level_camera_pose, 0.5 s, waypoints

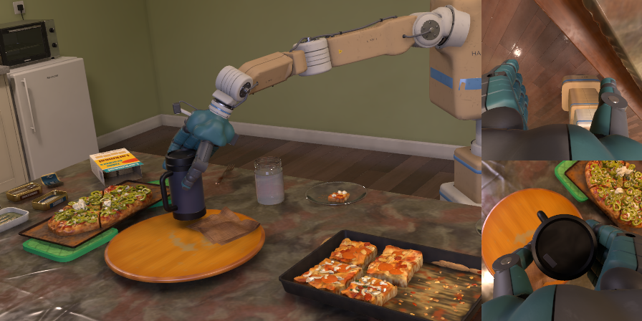R -195 556 1627, -55 82 -12, -22 0 98, 79, tips 0 -51 180, 43 53 183, 14 53 183, -14 53 183, -43 53 183. L 1080 634 1456, 0 100 2, -99 0 -13, 156, tips 0 97 180, 43 -93 183, 14 -93 183, -14 -93 183, -43 -93 183. Camera 728, -3 31 95, 100 9 0
R451639657445582488478500598079t500500500i500500500m500500500r500500500l500500500 L770658614500600502401500487156t500500500i500500500m500500500r500500500l500500500

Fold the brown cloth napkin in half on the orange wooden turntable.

R452642658445582487478500598064t500524495i500489499m500490499r500489499l500489499
